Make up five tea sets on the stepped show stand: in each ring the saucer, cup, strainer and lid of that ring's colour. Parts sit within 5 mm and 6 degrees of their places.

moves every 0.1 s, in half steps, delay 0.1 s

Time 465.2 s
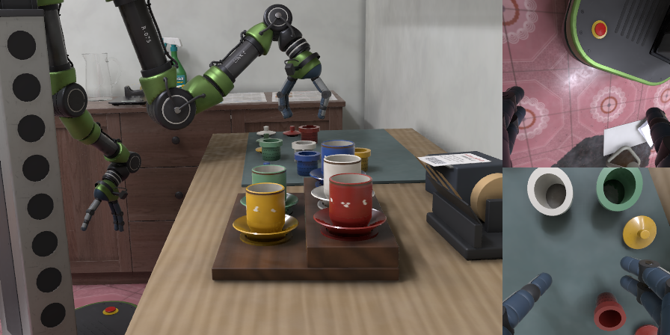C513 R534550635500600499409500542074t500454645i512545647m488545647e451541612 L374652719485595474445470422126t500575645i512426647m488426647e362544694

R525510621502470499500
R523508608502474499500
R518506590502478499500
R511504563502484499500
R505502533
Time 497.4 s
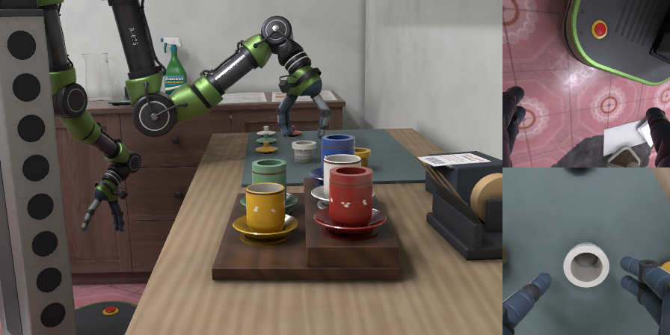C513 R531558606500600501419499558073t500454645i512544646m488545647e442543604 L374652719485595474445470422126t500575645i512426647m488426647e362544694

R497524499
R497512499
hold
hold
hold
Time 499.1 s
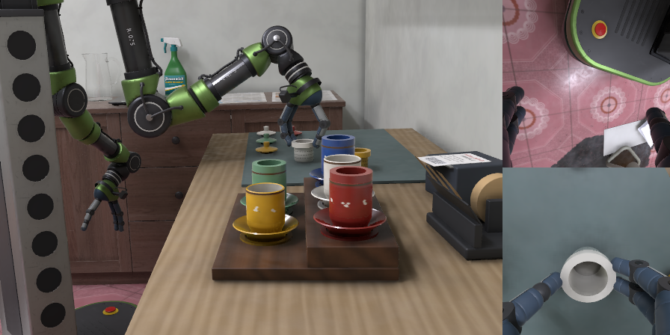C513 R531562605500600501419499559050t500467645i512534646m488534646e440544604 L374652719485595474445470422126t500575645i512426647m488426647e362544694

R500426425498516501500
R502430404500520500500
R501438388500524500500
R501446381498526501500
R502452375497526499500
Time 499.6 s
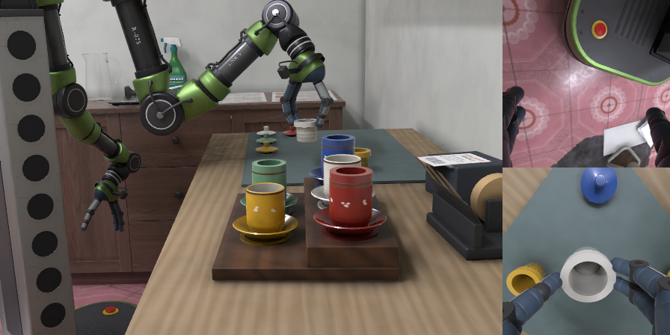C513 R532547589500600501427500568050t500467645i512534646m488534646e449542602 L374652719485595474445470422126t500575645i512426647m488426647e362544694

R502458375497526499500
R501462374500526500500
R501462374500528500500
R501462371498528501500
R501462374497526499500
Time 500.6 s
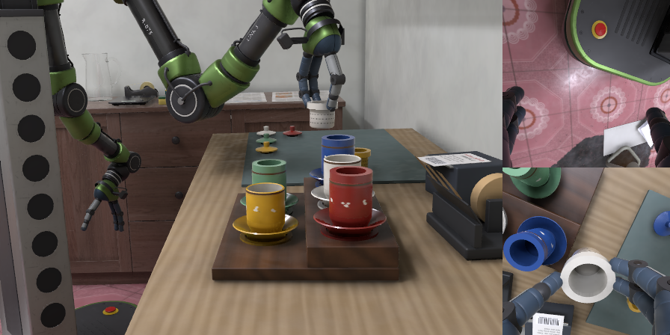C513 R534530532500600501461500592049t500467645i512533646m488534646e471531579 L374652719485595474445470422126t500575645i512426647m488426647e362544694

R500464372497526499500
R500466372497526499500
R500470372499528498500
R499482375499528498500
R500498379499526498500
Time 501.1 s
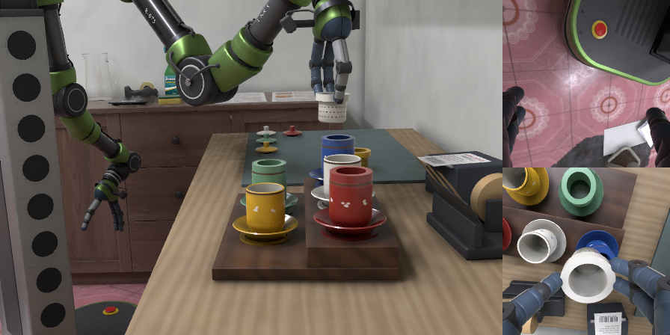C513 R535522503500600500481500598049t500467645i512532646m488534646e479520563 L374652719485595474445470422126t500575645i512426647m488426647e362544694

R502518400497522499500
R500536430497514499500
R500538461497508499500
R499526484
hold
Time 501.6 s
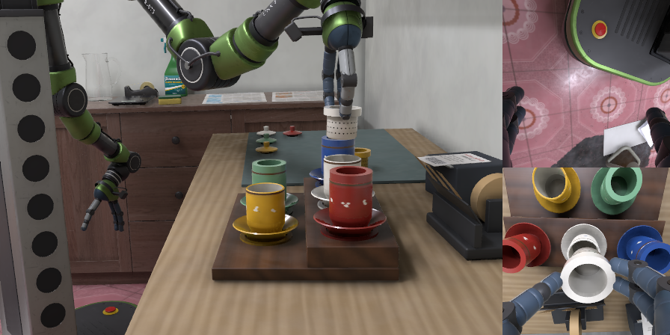C513 R536527483500600500496500600049t500467645i512532646m488534646e480512553 L374652719485595474445470422126t500575645i512426647m488426647e362544694

hold
hold
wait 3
R497496502
hold
hold
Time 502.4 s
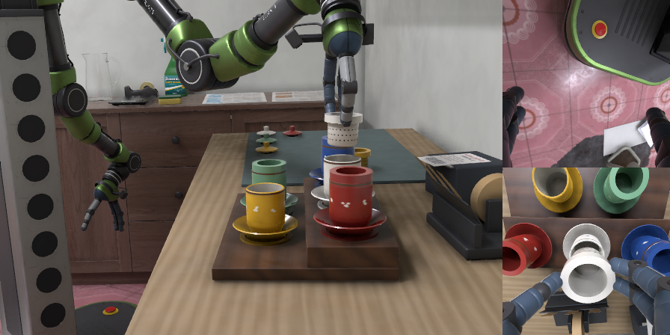C513 R536528483500600499496501600049t500467645i512532646m488534646e480513553 L374652719485595474445470422126t500575645i512426647m488426647e362544694

hold
R496518498502500499500
R496538498
R496554498
R497558499
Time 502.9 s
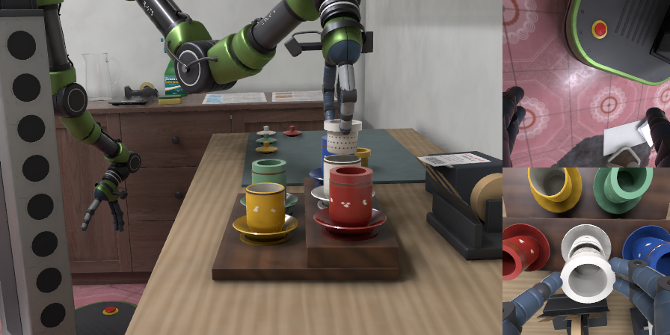C513 R536531482500600500496500600049t500467645i512532646m488534646e479514554 L374652719485595474445470422126t500575645i512426647m488426647e362544694

R496552501
R496542501
R497526499
R498518501
hold
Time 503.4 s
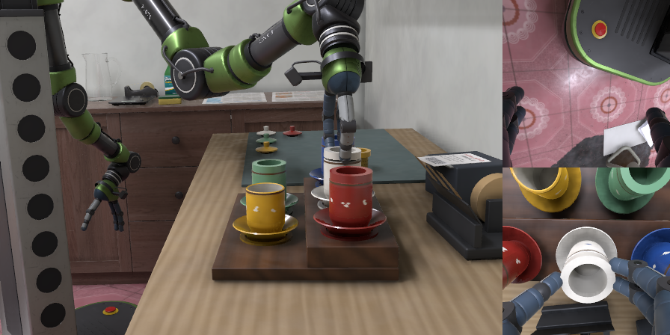C513 R535543482500600500496500600049t500467645i512532646m488534646e477517556 L374652719485595474445470422126t500575645i512426647m488426647e362544694

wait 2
R497500499t500506499i500495499m500494499
Rt500501500i500500501m500500501
Rt500499500i500502500m500502500
Rt500497500i500503500m500503500
Rt500496500i500504500m500503500
Rt500491500i500508500m500507500
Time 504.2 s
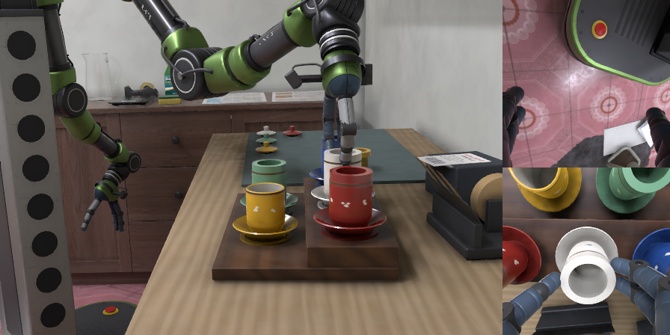C513 R536543482500600500496500600053t500465645i512534646m488536647e476517556 L374652719485595474445470422126t500575645i512426647m488426647e362544694

Rt500490500i500509500m500508500
hold
Ri500504500
hold
R498488504
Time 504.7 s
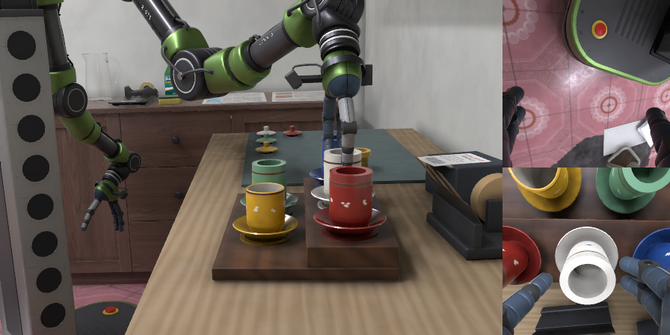C513 R536543482500600500496500600073t500454645i512544646m488544646e476517556 L374652719485595474445470422126t500575645i512426647m488426647e362544694

R500468510500498500500t500500501
R505452528500494500500
R511448555500490500500
R519458584501486502500
R523472605501482502500
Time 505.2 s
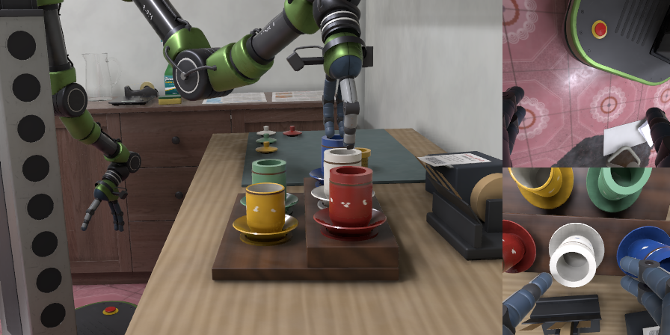C513 R537536489500600500492500600074t500454646i512544646m488545646e477517557 L374652719485595474445470422126t500575645i512426647m488426647e362544694

R526488616501478502500
R526500620500478500500
R528508622500478500500
R526514620500478500500
R526516620503476501500
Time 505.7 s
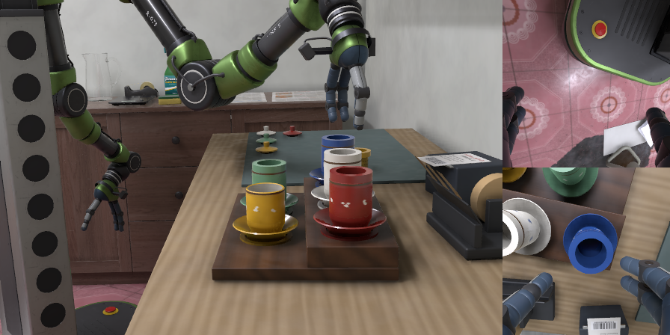C513 R543535515500600499476501597074t500454646i512544646m488545646e478524570 L374652719485595474445470422126t500575645i512426647m488426647e362544694

R526516620503476501500
R526516620503478501500
R526518620500478500500
R526518620500478500500
R526518620502478499500
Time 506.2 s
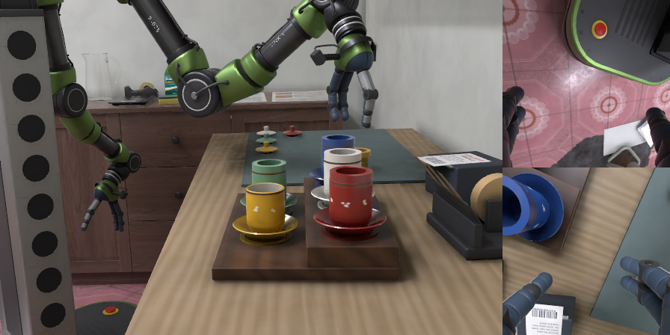C513 R550539542499600499459500591074t500454646i512544646m488545646e476530583 L374652719485595474445470422126t500575645i512426647m488426647e362544694

R526520620502478499500
R525522618502478499500
R526526616502478499500
R524532610503480501500
R520540593501484502500
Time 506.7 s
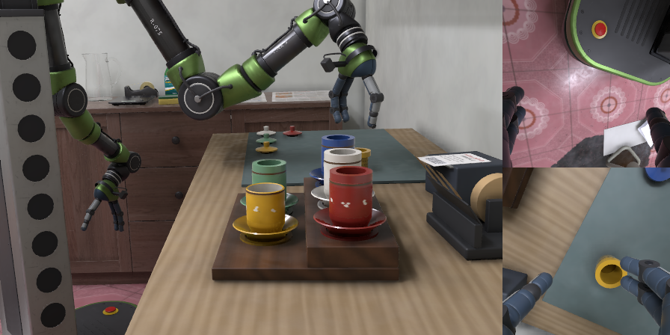C513 R556544568500600500444500583074t500454646i512544646m488545646e473533594 L374652719485595474445470422126t500575645i512426647m488426647e362544694

R515544568500488500500
R507538542502492499500
R502522521502496499500
hold
hold
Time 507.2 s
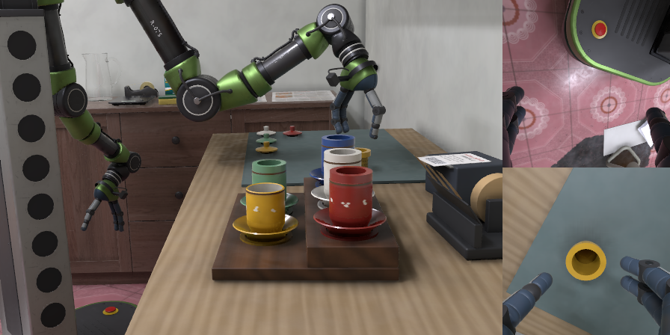C513 R559552580499600500438500579074t500454646i512544646m488545646e471534599 L374652719485595474445470422126t500575645i512426647m488426647e362544694

hold
R499522498
R498542497501500497500
R498552497
R497546499
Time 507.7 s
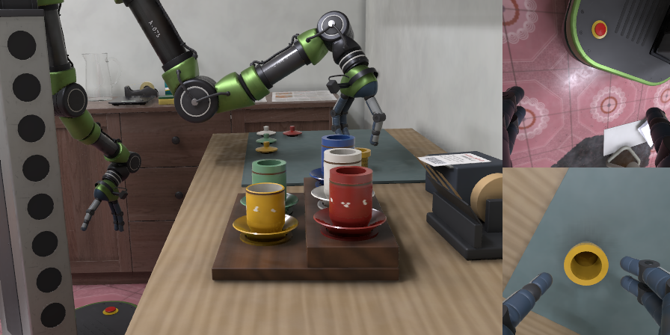C513 R559557580500600500438500579074t500454646i512544646m488545646e470535599 L374652719485595474445470422126t500575645i512426647m488426647e362544694

R497534499
R497524499
R497512499
hold
hold
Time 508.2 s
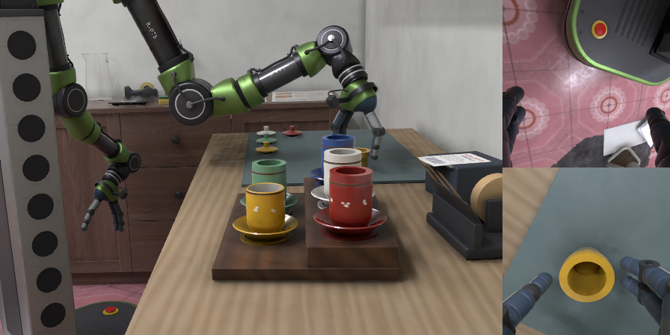C513 R559564580500600500438500579074t500454646i512544646m488545646e467537599 L374652719485595474445470422126t500575645i512426647m488426647e362544694

hold
Rt500508500i500491500m500491500
Rt500511500i500488500m500488500
Rt500512500i500488500m500488500
Rt500502499i500499500m500499500
Rt500506499i500496500m500496500
Rt500510498i500492499m500492499
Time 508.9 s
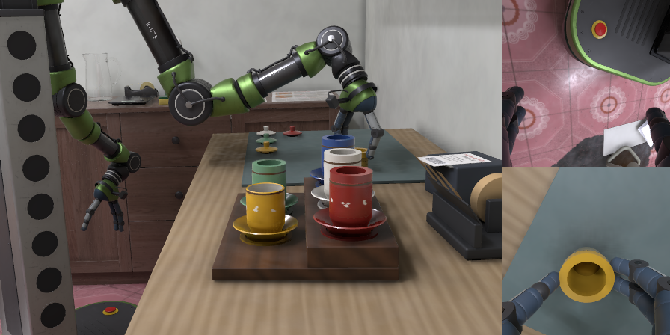C513 R559564580500600500438500579053t500464646i512534647m488535647e466537599 L374652719485595474445470422126t500575645i512426647m488426647e362544694

Rt500513497i500489498m500489498
hold
R499486498t500513497i500489498m500488498
R499466498
R495438493
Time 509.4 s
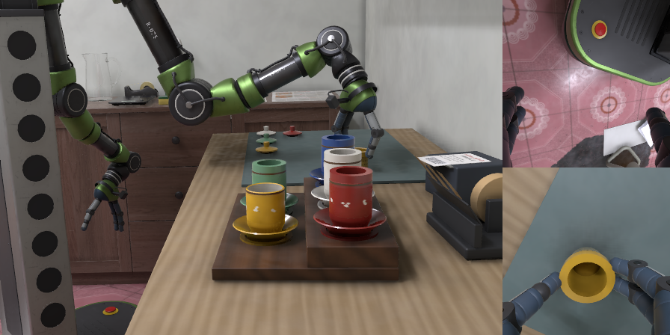C513 R559563580500600500438500579050t500467645i512533646m488534646e467537599 L374652719485595474445470422126t500575645i512426647m488426647e362544694

R491412487498502501500
R485396474498506501500
R476390458500510500500
R467398438500514500500
R457410420501518502500
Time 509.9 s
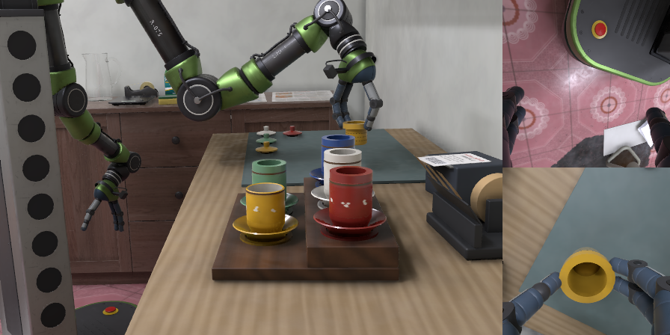C513 R557548577500600500440501580050t500467645i512533646m488534646e472534598 L374652719485595474445470422126t500575645i512426647m488426647e362544694

R453428406499520503500
R446446396499522503500
R444462390500524500500
R442476387500526500500
R441484385500526500500
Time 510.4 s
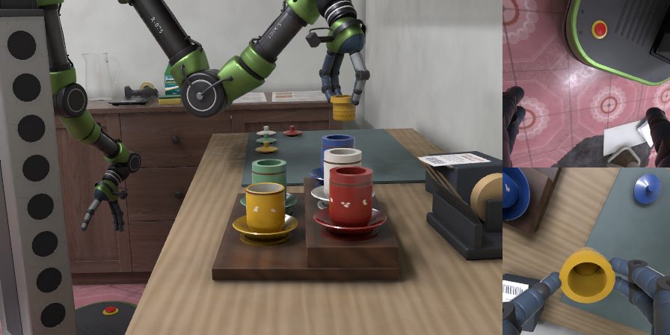C513 R547530555500600500454500589050t500467645i512533646m488534646e476531588 L374652719485595474445470422126t500575645i512426647m488426647e362544694

R440488384498524501500
R440488384498524501500
R440488384498526501500
R439488386497526499500
R439490386499526498500
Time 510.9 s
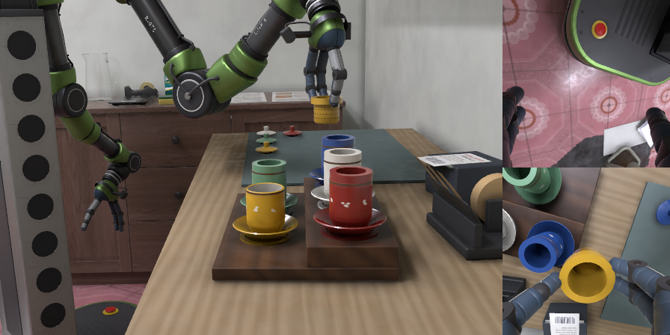C513 R536528531500600500470499595050t500467645i512533646m488534646e474529577 L374652719485595474445470422126t500575645i512426647m488426647e362544694

R439490386500524500500
R440488384500524500500
R440490384498524501500
R440492384497526499500
R439496386497526499500
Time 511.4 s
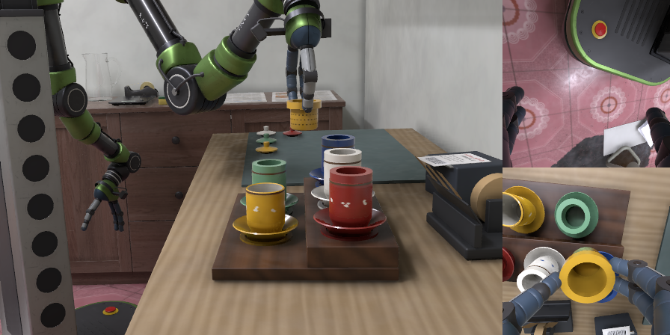C513 R522526503500600501491499600050t500467645i512532646m488534646e471525564 L374652719485595474445470422126t500575645i512426647m488426647e362544694

R439502386498526501500
R442512390500524500500
R445526395500522500500
R454538415497518499500
R468550442497514499500
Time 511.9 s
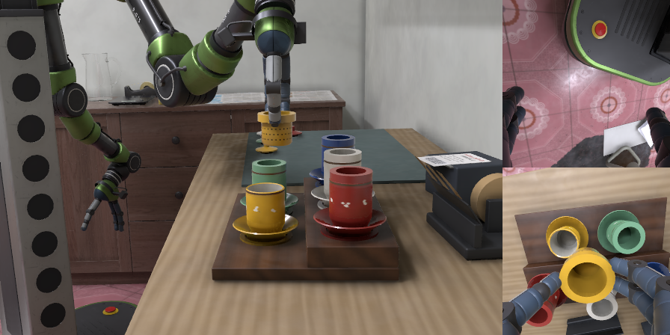C513 R509528477500600501511499599050t500467645i512532646m488534646e468520551 L374652719485595474445470422126t500575645i512426647m488426647e362544694

R482544471
R492528488
hold
hold
hold
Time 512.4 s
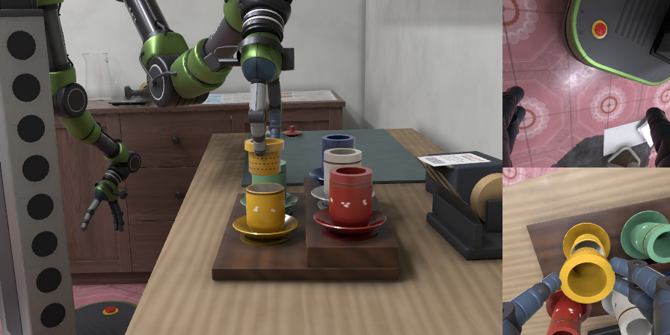C513 R505536469500600500517500599050t500467645i512532646m488534646e465520550 L374652719485595474445470422126t500575645i512426647m488426647e362544694

hold
R498518501
R498538504
R498554504
R498558504
R498552501499500498500
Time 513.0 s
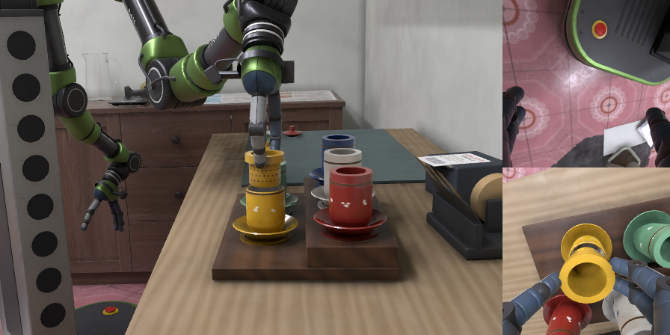C513 R505540470500600500517500599050t500467645i512532646m488534646e464522552 L374652719485595474445470422126t500575645i512426647m488426647e362544694

R498544501
R497528499
R497516499
hold
hold
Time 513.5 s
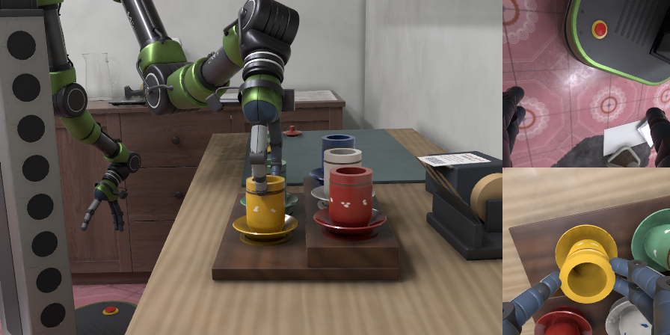C513 R505551470500600500517500599050t500467645i512532646m488534646e462524554 L374652719485595474445470422126t500575645i512426647m488426647e362544694

hold
R498502501t500506499i500495499m500494499
Rt500501500i500500501m500499500
Rt500499500i500502500m500502500
Rt500498500i500503500m500503500
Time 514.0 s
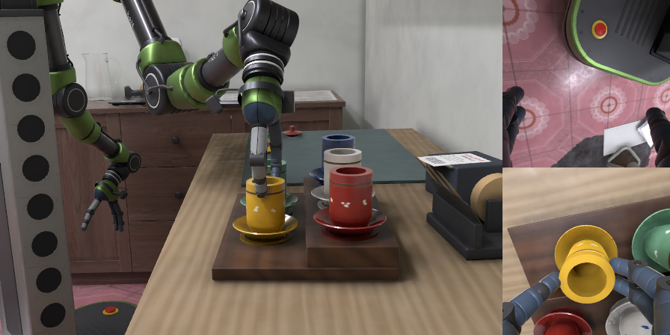C513 R505551470500600500517500599051t500466645i512533646m488534646e462524554 L374652719485595474445470422126t500575645i512426647m488426647e362544694

Rt500496500i500504500m500504500
Rt500492500i500509500m500507500
Rt500490500i500510500m500508500
Ri500507500
hold
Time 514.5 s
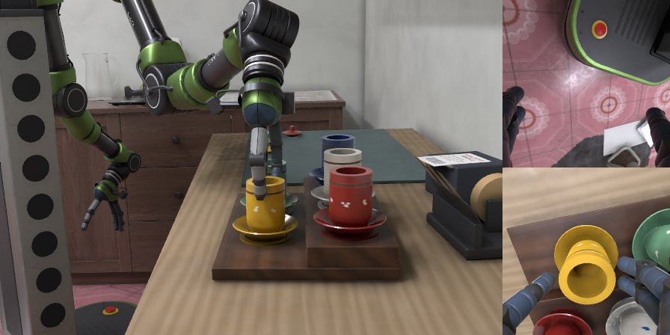C513 R505551470500600500517500599067t500458645i512542647m488541647e462524554 L374652719485595474445470422126t500575645i512426647m488426647e362544694

hold
R498486504t500500501
R498466511500498500500
R498450533500494500500
R500446560500488500500
R502456591502482499500
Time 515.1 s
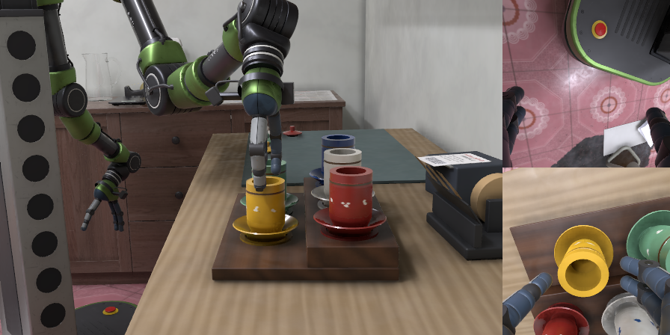C513 R505547472500600499515501599074t500454646i512544647m488544646e462524555 L374652719485595474445470422126t500575645i512426647m488426647e362544694

R502468613503476501500
R501484625503474501500
R503496631501472502500
R503506631501472502500
R503510631503472501500
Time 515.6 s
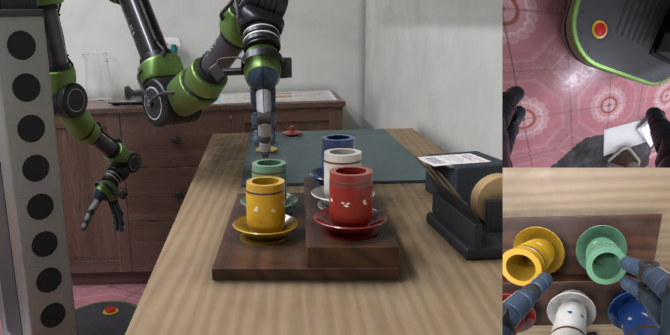C513 R506541496500600500498500600074t500454646i512545647m488544646e459533568 L374652719485595474445470422126t500575645i512426647m488426647e362544694

R503514631502472499500
R503514631502474499500
R501514633502474499500
R503512631503474501500
R503514631503472501500
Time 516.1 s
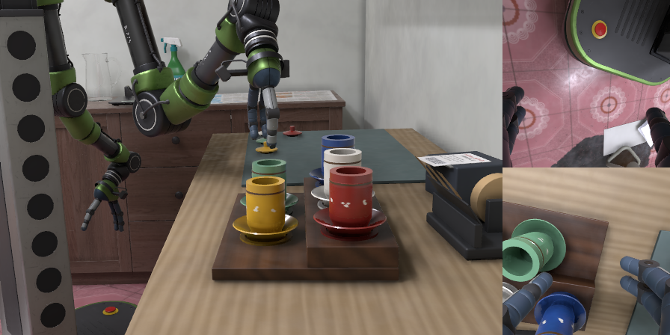C513 R507544525500600499478501597074t500454646i512545647m488544646e450541585 L374652719485595474445470422126t500575645i512426647m488426647e362544694

R503516631503472501500
R502518630502472499500
R502520630500474500500
R503524624500474500500
R504530619503476501500
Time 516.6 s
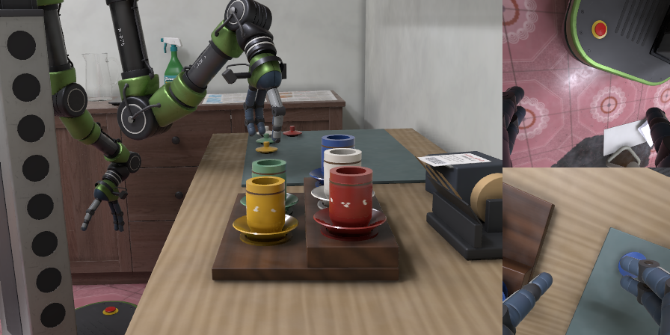C513 R508547554500600499458501591074t500454646i512545647m488544646e438544598 L374652719485595474445470422126t500575645i512426647m488426647e362544694

R501538601503478501500
R501544577503484501500
R500540546502490499500
R500524522
hold
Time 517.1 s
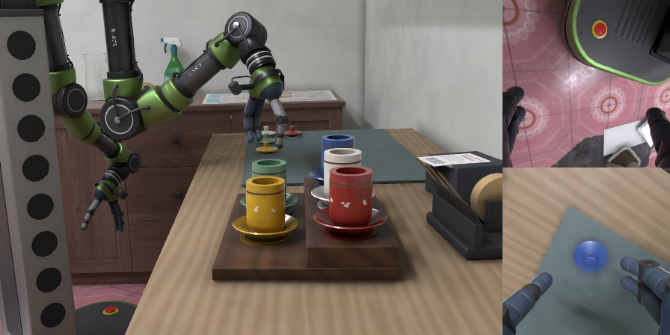C513 R508555574499600499445500584074t500454646i512545647m488544646e426544603 L374652720485595474445470422126t500575645i512426647m488426647e362544694

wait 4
R499500498
hold
hold
R499510498t500508500i500492500m500491500
R498522497t500511500i500488500m500488500
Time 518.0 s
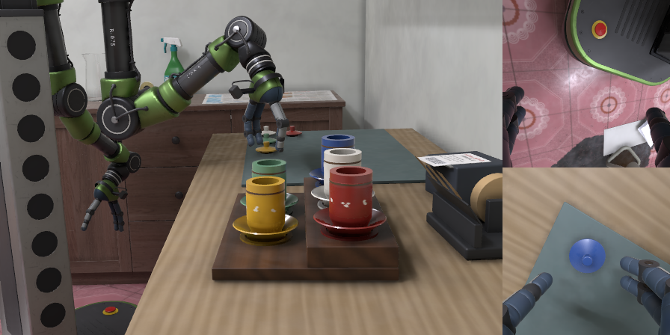C513 R508557576500600500444500583074t500454646i512545647m488544646e425544603 L374652720485595474445470422126t500575645i512426647m488426647e362544694

R498532497t500511500i500488500m500488500
R496534498t500512500i500488500m500488500
R499536498t500512500i500488500m500489500
R499536498t500505499i500497500m500497500
R499530498t500503500i500497500m500498500
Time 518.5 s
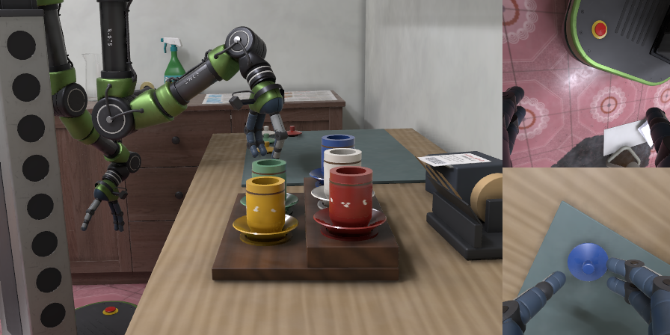C513 R508563576500600500444500583040t500471646i512528647m488528647e422544603 L374652720485595474445470422126t500575645i512426647m488426647e362544694

R497522499t500504499i500497499m500498499
R497512499t500509498i500493499m500493499
Rt500502500i500499500m500499500
Rt500505499i500496499m500496500
Rt500497501i500501501m500500501
